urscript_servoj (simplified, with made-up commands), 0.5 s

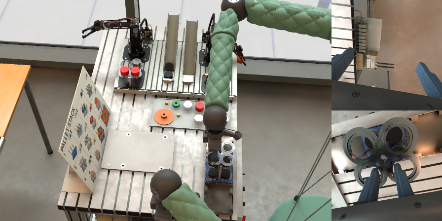R joints 84 20 -102 112 83 -79 86, 586 96 120, -8 -1 -100, -12 99 0, 26. L joints 66 71 -62 110 84 -97 37, 698 482 277, 0 0 -100, 0 100 0, 110. Torso joints 783. Base. Camera 565 1105 1601, 13 -61 -78, -98 -20 0
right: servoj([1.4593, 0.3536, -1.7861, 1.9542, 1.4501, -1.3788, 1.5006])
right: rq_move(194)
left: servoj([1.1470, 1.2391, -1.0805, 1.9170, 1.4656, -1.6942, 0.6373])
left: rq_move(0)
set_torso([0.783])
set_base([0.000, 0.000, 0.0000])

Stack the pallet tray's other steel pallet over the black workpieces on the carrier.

right: servoj([1.4056, 0.3418, -1.8272, 1.9138, 1.3894, -1.3380, 1.4891])
right: rq_move(254)
left: servoj([1.1491, 1.2387, -1.0795, 1.9166, 1.4671, -1.6970, 0.6373])
set_torso([0.781])
set_base([0.000, 0.000, 0.0003])
